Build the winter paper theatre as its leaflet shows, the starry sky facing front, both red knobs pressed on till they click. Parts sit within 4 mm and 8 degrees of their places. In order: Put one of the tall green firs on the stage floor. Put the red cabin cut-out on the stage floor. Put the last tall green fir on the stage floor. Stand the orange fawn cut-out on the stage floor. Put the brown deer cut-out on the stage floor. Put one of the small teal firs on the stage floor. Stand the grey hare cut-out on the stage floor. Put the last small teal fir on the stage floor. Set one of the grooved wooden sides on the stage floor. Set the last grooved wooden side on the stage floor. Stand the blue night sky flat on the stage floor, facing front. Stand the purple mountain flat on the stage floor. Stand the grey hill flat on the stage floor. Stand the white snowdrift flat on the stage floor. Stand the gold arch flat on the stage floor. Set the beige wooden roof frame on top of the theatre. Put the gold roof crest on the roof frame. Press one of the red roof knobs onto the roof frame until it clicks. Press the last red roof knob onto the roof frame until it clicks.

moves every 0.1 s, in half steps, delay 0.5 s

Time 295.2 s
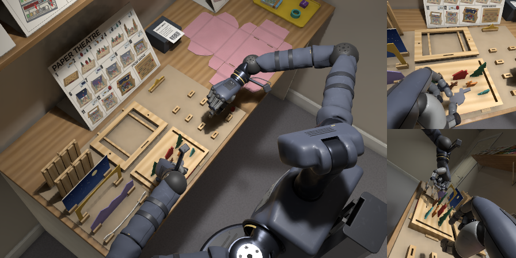C558 R542809453462585463438447442016t515525624i515568625m506544574r490540566l479539560e646752477 L511812400553577537580471447004t518467606i518440608m507455564r490458558l478459552e470759298

R440472437486504498500t500501500i500497499l500500499 L470476498517518488500
R440470437486504498500t500502500i501495499m500500498r500500498l500500498 L456470497512514492500
R439472436486504498500t500501500i500499500m500499500r499500500l501500500 L445476491508508496500
R439472436487504497500t500503499i500498499m500500499r500500499l500500499 L444486490
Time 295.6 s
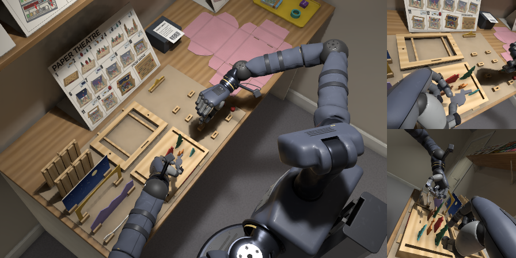C558 R530803441463582456436443449009t515529624i515562626m506544574r490540566l479539560e637751479 L508808400568563537565473429004t518467607i518441608m507455564r490458558l478459552e472758288

R440472437487504497500t499501500i499503500m500500501r500500501l500500501 L464492493
R442472439486504498500
R448474444486504498500t500499501
R457480454486504498500i500501501
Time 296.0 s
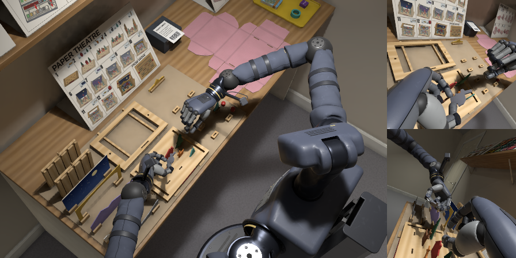C558 R515796424463576447433439458005t515531624i516559625m506543573r490540565l479539559e620751481 L499802398577553535553478418004t518467607i518441608m507455564r490458558l478459552e474760281

R476488475
R494496492
hold
hold
